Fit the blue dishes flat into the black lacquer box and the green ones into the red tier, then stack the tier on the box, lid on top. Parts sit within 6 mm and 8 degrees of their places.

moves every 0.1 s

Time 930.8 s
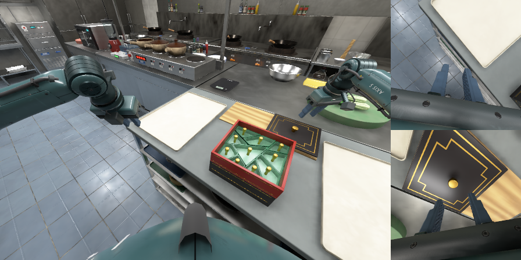C542 R623589373496597524401500483046e613545287 L445575343500591542600500500027e381542283 E500542

R503546513500501500500
R502543510
R501535506
R500527503
R500516501
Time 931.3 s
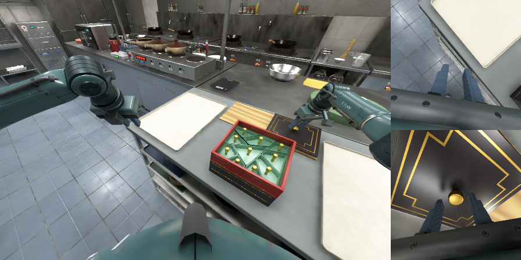C542 R624610378496597523401500484046e605552293 L445575343500591542600500500027e381542283 E500542

R500507500
hold
R500500500
R500500500500500500460
R500500500500500500460
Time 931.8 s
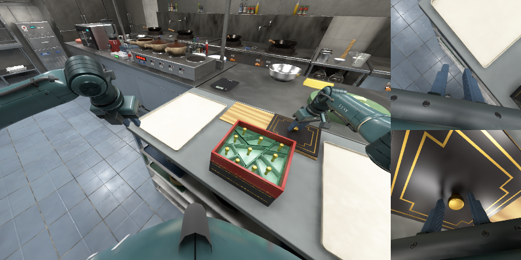C542 R624613378497597524401500484038e605553293 L445575343500591542600500500027e381542283 E500542

R500500500500500500460
R500500500500500500467
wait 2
R500498500
R501490500
R501480500
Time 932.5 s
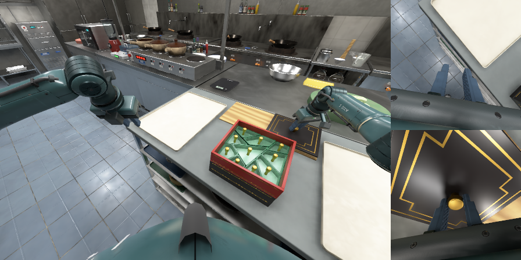C542 R624613378496597523401500484027e605553293 L445575343500591542600500500027e381542283 E500542

R500466500
R499457500
R498451499
R495450497
R486453491
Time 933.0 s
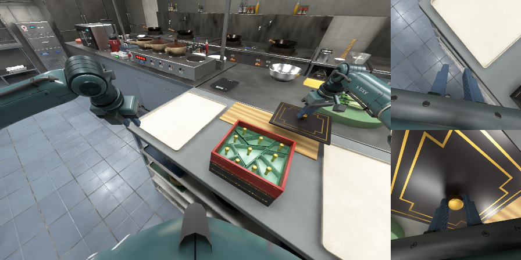C542 R623594377496597524401500484027e608544291 L445575343500591542600500500027e381542283 E500542

R476459484
R467473477
R461485472
R457494470
R456498470500499501500
